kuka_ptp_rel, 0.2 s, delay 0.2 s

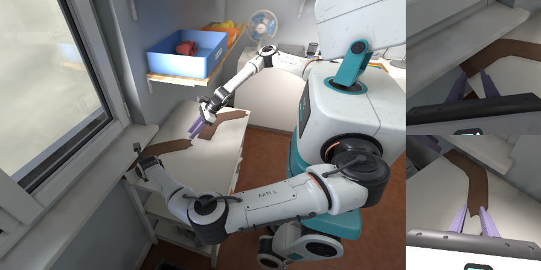R joints 88 43 -110 100 -123 38 45, 587 -132 867, 52 30 -80, 51 -86 0, 36. L joints 76 31 -95 62 -99 32 5, 720 164 850, 58 -32 -75, -49 -87 0, 40. Torso joints 375. Base. Camera 254 578 1545, 27 -70 -66, -94 -34 -2

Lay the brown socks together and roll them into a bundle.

R: PTP_REL {A1 -2.82, A2 -2.90, A3 -0.30, A4 -5.92, A5 1.79, A6 -2.78, A7 -3.59}
L: PTP_REL {A1 -3.10, A2 -4.59, A3 2.64, A4 -8.79, A5 4.94, A6 -2.34, A7 -8.81}
